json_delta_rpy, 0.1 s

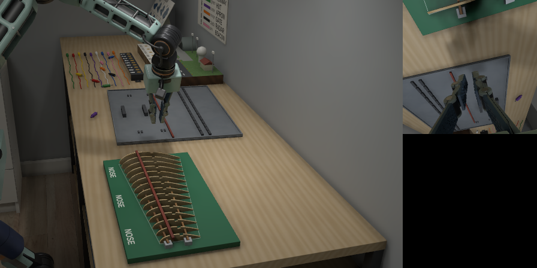R 541 111 957, 0 40 -92, -100 0 0, 14. Base. Camera 253 -1248 1537, 27 87 -42, 96 -29 3

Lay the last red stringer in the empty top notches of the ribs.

{"arm": {"position": {"x": 7.0, "y": 22.9, "z": -1.1}}}
